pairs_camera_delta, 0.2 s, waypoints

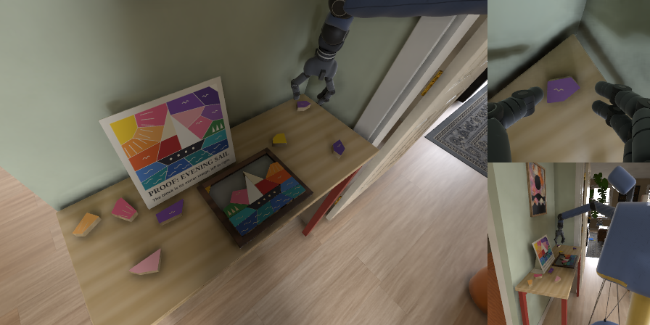R 256 -258 934, -6 50 86, 100 8 2, 71, tips 0 -48 176, 15 46 178, -15 46 178. Base. Camera 629, 7 -60 -80

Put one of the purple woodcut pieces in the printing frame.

position x=-4 y=+4 z=+10 rotation rx=+0.0 ry=+0.0 rz=+0.1 grip=+1 thumb thumb_x=+0 thumb_y=+0 thumb_z=+0 index index_x=+0 index_y=+0 index_z=+0 middle middle_x=+0 middle_y=+0 middle_z=+0 | base forward=+0 left=+0 turn_left=+0.0
